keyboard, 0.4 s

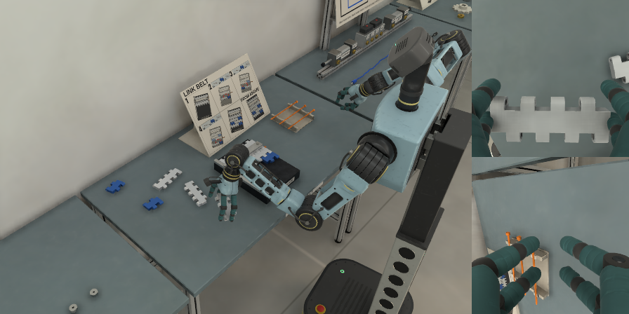R 479 1219 1713, -47 77 44, 56 64 -52, 20, tips 19 -18 131, 19 18 131, -19 18 131, -19 -18 131. L -56 1231 1108, -27 96 -10, -34 1 94, 100, tips 19 58 131, 19 -58 131, -19 -69 128, -19 69 128. Base. Camera 1327, 0 67 74, 100 0 0

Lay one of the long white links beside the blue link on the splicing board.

L> d50 r3 w57 e17
